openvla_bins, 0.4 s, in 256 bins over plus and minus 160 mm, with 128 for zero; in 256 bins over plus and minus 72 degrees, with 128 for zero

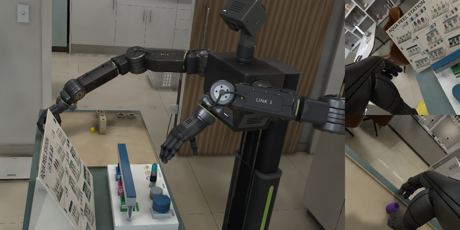R -502 63 1748, -11 91 39, -97 -1 -24, 43, tips 13 11 104, 20 67 106, 5 67 105, -8 34 55, -18 33 50. L 19 107 1152, -11 91 39, 91 -7 41, 81, tips 13 10 103, 18 -89 104, 3 -90 105, -11 -90 102, -24 -88 86. Base. Camera 836, 11 -91 -39

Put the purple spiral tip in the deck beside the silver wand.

126 138 132 128 128 128 136 128 128 128 128 128 128 128 128 128 128 128 128 128 128 128 128 128 128 128 128 128 255 128 128 128 128 128 128 128 128 128 128 128 128 128 128 128 128 128 128
